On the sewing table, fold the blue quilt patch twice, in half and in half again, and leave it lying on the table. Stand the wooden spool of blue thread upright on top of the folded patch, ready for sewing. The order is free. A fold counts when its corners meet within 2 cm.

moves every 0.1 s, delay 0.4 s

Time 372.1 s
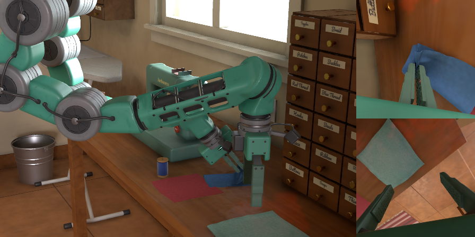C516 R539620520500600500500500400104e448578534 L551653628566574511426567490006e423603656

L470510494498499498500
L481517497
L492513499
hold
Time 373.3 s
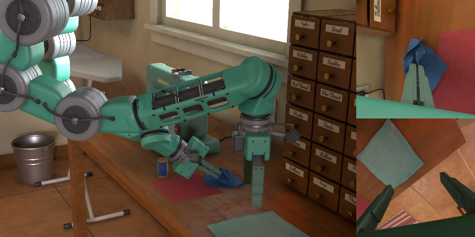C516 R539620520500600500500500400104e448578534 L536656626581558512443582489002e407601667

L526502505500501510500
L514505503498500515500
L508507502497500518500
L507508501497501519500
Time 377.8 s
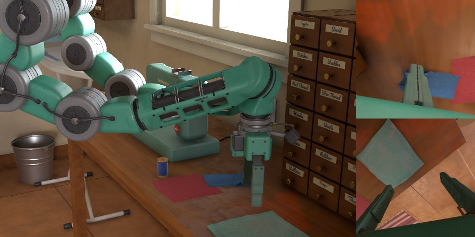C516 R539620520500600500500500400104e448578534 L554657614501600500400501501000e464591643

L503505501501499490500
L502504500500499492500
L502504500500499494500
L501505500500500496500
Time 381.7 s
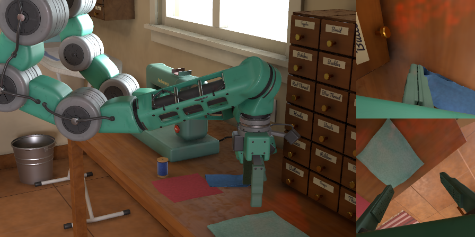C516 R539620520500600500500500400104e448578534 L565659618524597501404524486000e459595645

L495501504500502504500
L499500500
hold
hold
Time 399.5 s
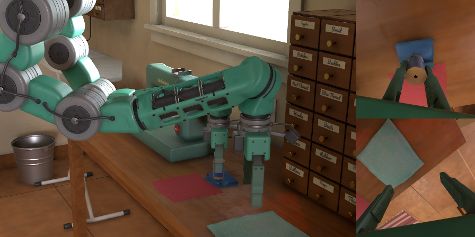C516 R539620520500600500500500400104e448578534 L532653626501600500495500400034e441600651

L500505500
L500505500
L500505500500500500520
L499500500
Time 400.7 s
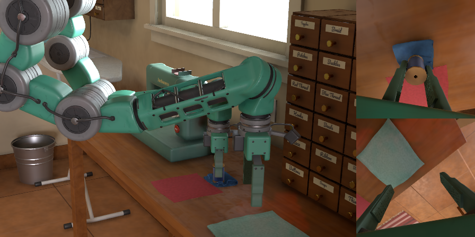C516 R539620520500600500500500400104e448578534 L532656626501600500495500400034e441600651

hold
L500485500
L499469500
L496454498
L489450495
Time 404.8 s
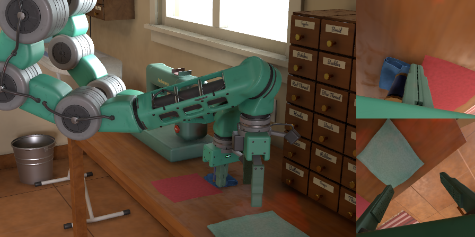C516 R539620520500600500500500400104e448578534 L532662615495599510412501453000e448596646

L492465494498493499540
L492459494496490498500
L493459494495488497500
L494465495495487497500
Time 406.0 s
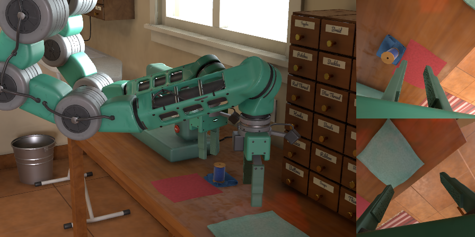C516 R539620520500600500500500400104e448578534 L523636610500600500426500432040e440595649

hold
hold
hold
hold
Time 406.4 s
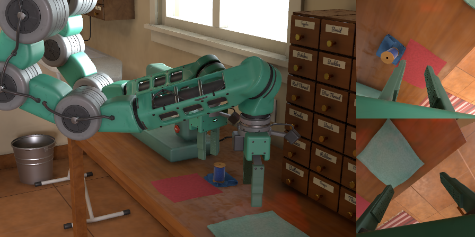C516 R539620520500600500500500400104e448578534 L523636610500600500426500432040e440595649

hold
hold
hold
hold
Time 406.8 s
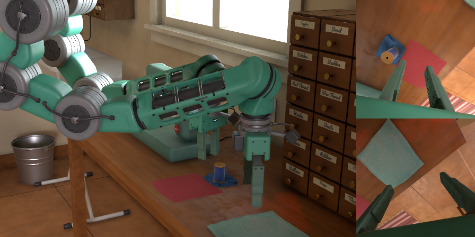C516 R539620520500600500500500400104e448578534 L523636610500600500426500432040e440595649

done
